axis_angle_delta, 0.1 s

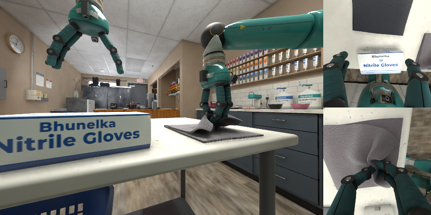R 419 -280 898, 0 0 -100, -100 1 0, 0, tips 0 -11 146, 12 4 147, -12 5 147. L 504 53 1039, 0 0 -100, 0 -100 0, 126, tips 0 75 145, 12 -74 147, -12 -74 147. Head -20 0. Camera 173 -30 926, 94 -33 0, -33 -94 0

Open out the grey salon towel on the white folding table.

right position: 1.4 0.0 3.0; rotation: -0.48 -0.86 -0.15 0.4; thumb: 0.0 3.3 -2.1; index: 0.0 -2.6 -1.6; middle: 0.0 -2.5 -1.5
left position: 0.0 0.0 0.0
